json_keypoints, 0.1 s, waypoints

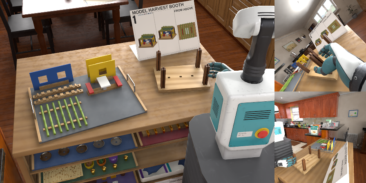R 533 -49 103, 0 100 -5, 99 0 13, 51, tips 15 14 124, 21 80 125, 4 79 125, -12 80 122, -28 82 109. Base. Camera -765 419 1076, 77 -5 -64, -8 -100 -2
{"arm": {"points": [532.5, -169.2, 109.0, 497.8, -49.5, 98.6, 567.9, -49.3, 107.6], "thumb": [15.2, 13.8, 124.2], "index": [20.8, 79.6, 125.2], "middle": [4.0, 79.3, 125.0], "ring": [-12.4, 79.7, 121.6], "little": [-27.8, 81.7, 109.0]}, "base": [0.0, 0.0, 0.000]}

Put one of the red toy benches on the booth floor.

{"arm": {"points": [532.5, -191.9, 116.6, 497.7, -72.2, 105.6, 567.9, -71.9, 114.1], "thumb": [15.2, 13.2, 124.5], "index": [20.7, 80.8, 124.5], "middle": [4.1, 79.0, 124.7], "ring": [-12.3, 79.8, 121.6], "little": [-27.7, 81.7, 108.9]}}
